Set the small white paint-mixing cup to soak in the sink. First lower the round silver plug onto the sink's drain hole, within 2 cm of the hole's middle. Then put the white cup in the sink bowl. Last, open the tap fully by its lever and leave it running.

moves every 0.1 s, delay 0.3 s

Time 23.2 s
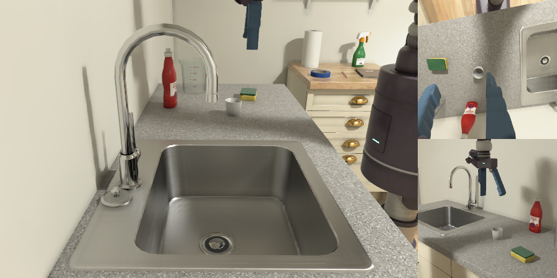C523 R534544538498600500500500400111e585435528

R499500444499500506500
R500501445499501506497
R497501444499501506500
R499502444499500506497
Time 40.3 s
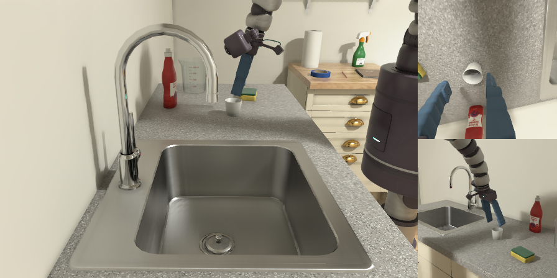C523 R522585542475597504483500402094e585467546

R496518508501500501497
R497510507
R498505504
R500501501
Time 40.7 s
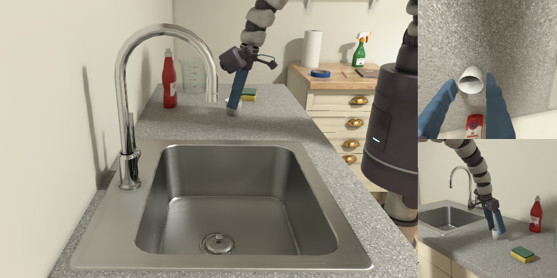C523 R520597544476597504483500401076e579476546

hold
hold
R501499499500500501478
hold
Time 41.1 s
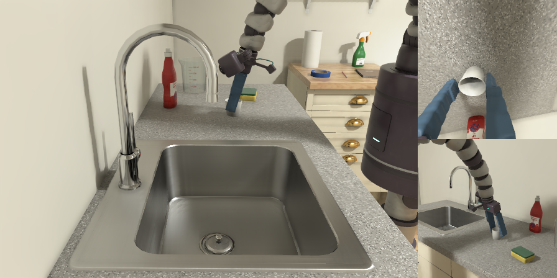C523 R519599546475597504483500401075e577478547

hold
hold
hold
hold
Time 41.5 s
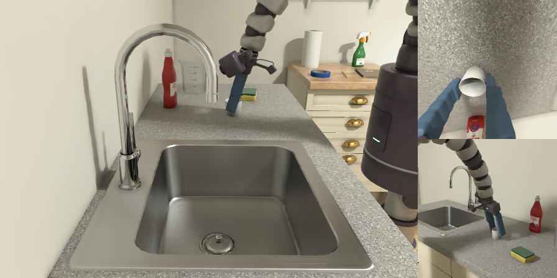C523 R519599546474597504483500401060e577478547

hold
R501498499500501500494
hold
hold
hold
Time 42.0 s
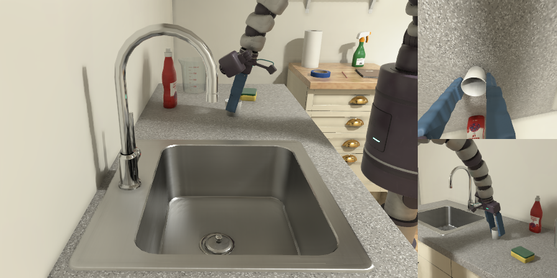C523 R519599546474597504483500401057e578478547

hold
R501488498500499500500
R501477496
R503470488500498500500
R502469478500496500500
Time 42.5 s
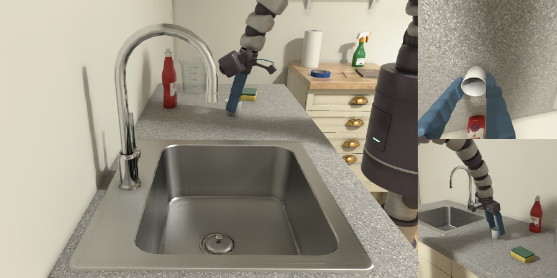C523 R519599546475597504482500402057e577478547

R503472465499494499500e501476483
R504478453499492499500e497481477
R503485446499491499500e495486473
R501491443498490500500
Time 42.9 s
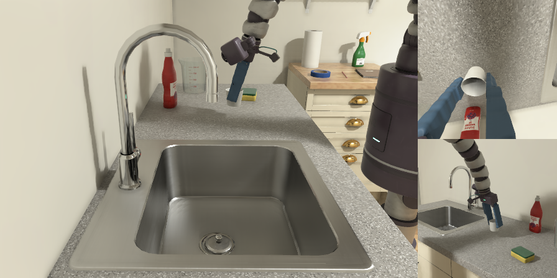C523 R519587540474596504486501401057e581470545

R501497441498490500500
R501500442498490500500
R501503443499490500500
R501505444499490500500
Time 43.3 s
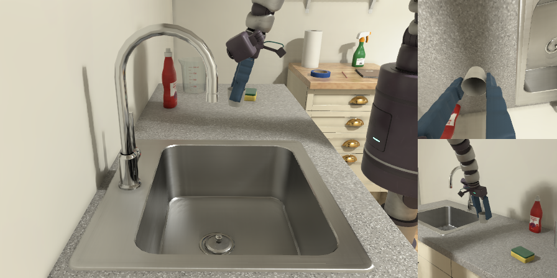C523 R520582518474597501499501400057e578462532

R500506444499491500500
R498507444498491501500
R497511444498490501500
R497514446499490501500
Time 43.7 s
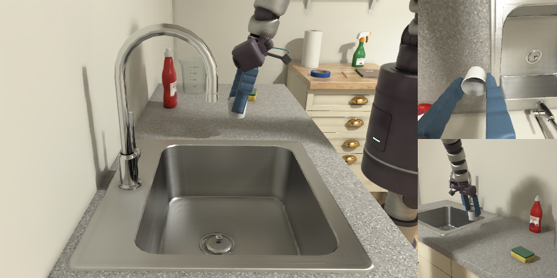C523 R521584494475597498514501401057e572461515

R497519449499490501500
R497525451499489501500
R494532459499489502500
R492538466499489502500
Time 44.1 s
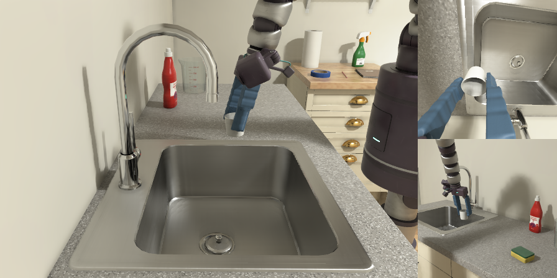C523 R519590471476597494528500404057e566465498

R490544473499490502500
R489547479499491503500
R487548484499492503500
R489547488500494503500
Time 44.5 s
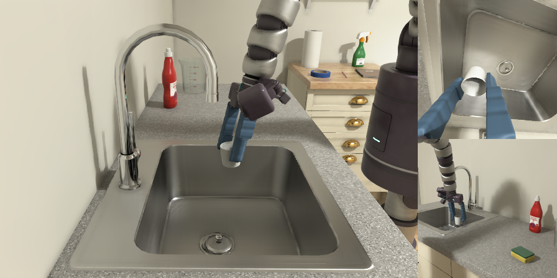C523 R517606454479597489543499410057e559478485

R490544496501497504500
R494540500
R497530502
R499520501
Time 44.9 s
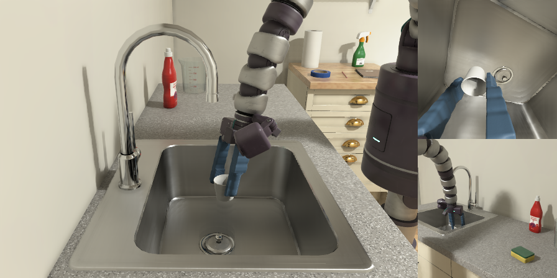C523 R513628448481597486552498415057e554498476

R500513501500500501500
R500510501
R501505501
hold
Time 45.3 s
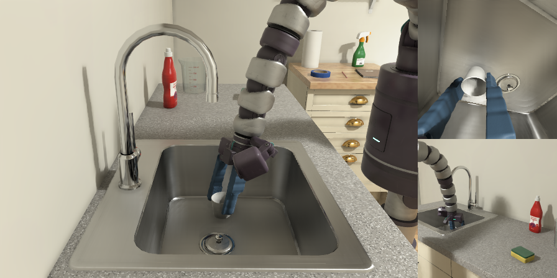C523 R512640448479597486553500415057e552509470

hold
R501498501500500500500
hold
hold
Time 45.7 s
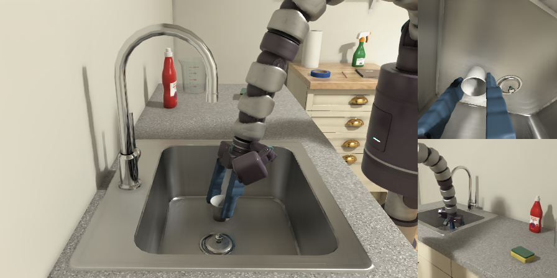C523 R511642448478597487553500415057e551512468

hold
hold
R502498500500500500515
hold
hold
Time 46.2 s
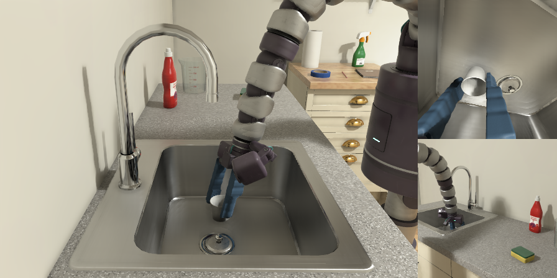C523 R511642448478597487553500415057e551512469

hold
R502496501500500500508
R507489500
R511478499499499500500
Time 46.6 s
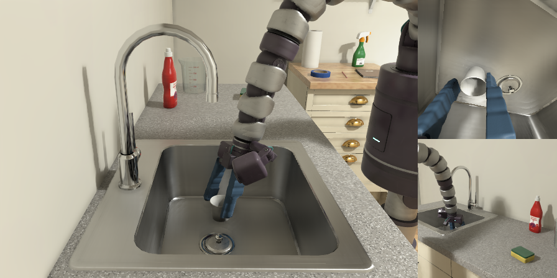C523 R511642448478597487553500415072e551512468

R509465501499497501500e505472519
R503455505499495502495e504464526
R495448508498491505500
R491446510497487507494
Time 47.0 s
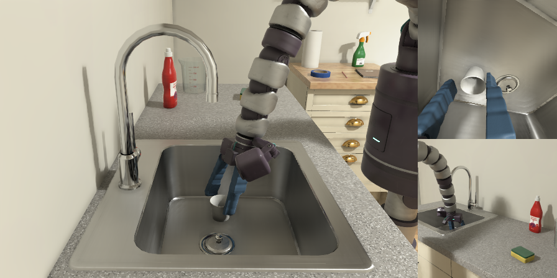C523 R513638447478597486553500415080e553508471

R487444510497484508500
R487446509496483508495
R484444508496483509500
R483446507496484509496e518482541
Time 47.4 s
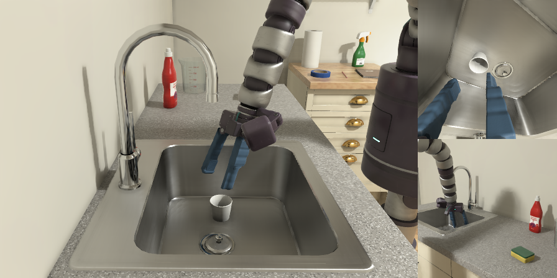C523 R510617449471594482563504423071e555492483

R482446506497484509500
R479447506497484509496
R478452505497484509500
R473455505497484509495
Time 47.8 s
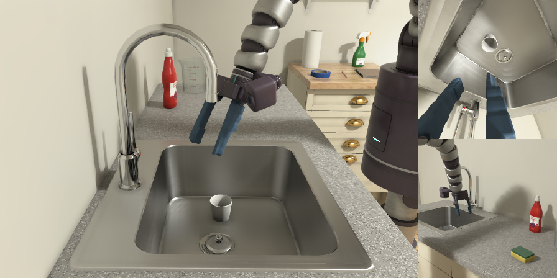C523 R503595453465589470579511440062e562481501

R466461504497485509500
R463466501497486510496
R463474499498488509500e479499480
R463479497499489509500e474503477
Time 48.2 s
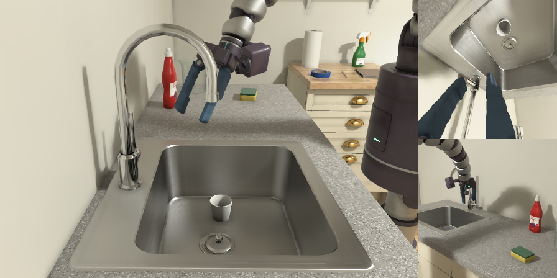C523 R493574456463582456590519460053e567477511

R464486493499490509500e472511477
R466494488499491508500e471517479
R469501485499492507500e471520483
R478506484499495505503e478517489
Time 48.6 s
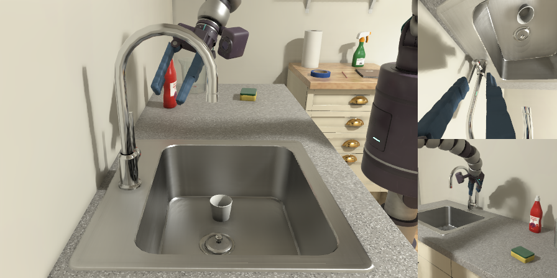C523 R478563455464575445593528478049e558477503

R486506488499498504500e488514492
R494502493499500503495e496508495
Re499502499
R501498500
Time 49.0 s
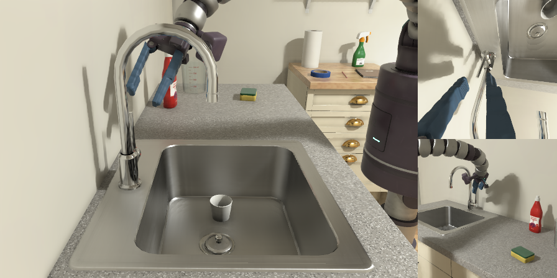C523 R465564449466572439593535490052e546485495

R501498500500500501500
hold
hold
hold
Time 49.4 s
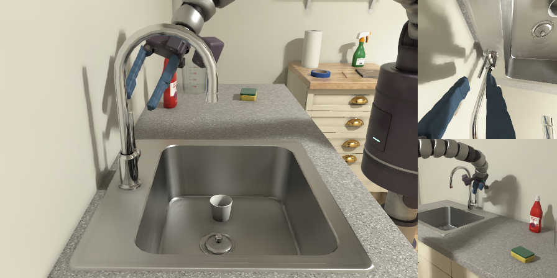C523 R463565448465571439592537490047e546486495

hold
R501498501
R501498502
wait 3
R498505494
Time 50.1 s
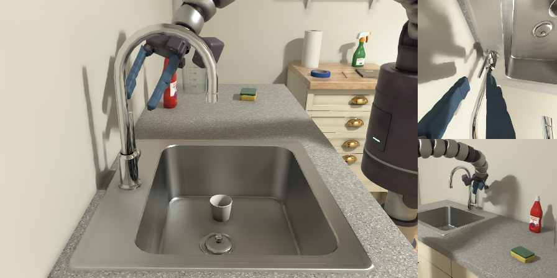C523 R463565448465571439592537490047e546486495

R495513487
R493520481
R492520481500501500497
R493518483
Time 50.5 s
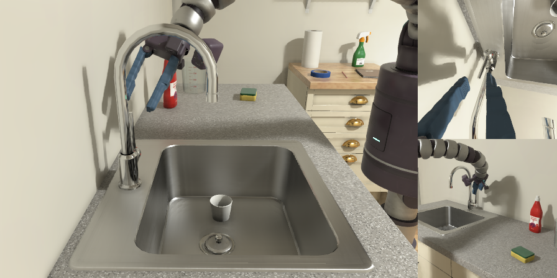C523 R462567446465571439592537490047e545487494

R496513487500501501489
R504506494
R512503498
R518503499500500501497
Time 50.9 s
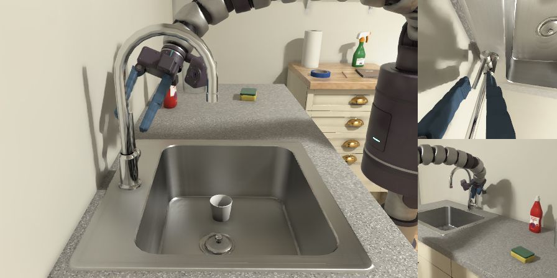C523 R459576438466571439593536490040e541496487

R520504499
R521506499
R520507500500499499500
R518508500
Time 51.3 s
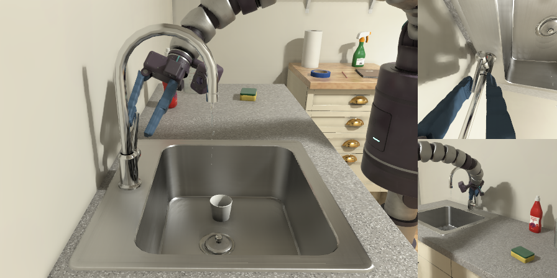C523 R463578437464571439592538489035e543494487

R516509499
R513508499
R512507499
R511507499
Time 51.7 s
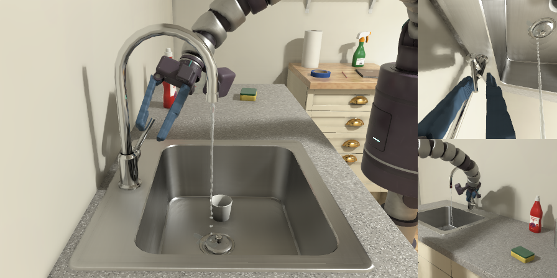C523 R470581437463570439592538489035e547492490

R511508499
R511508499
hold
hold
